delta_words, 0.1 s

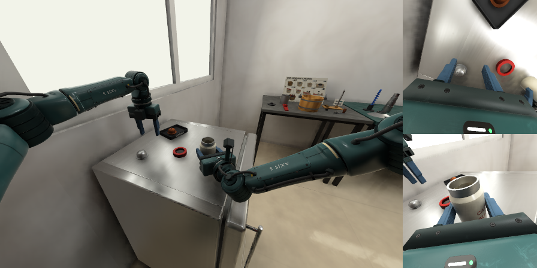R 21 302 430, -32 14 94, 95 0 33, 60. L -222 266 514, 1 100 7, 99 0 -15, 60. Base. Camera 1207, 0 47 88, 100 0 0

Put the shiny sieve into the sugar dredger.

R right 0 close 10 L left 12 down 9 near 25 tipnear 3 cw 2 tipleft 1 B500500500
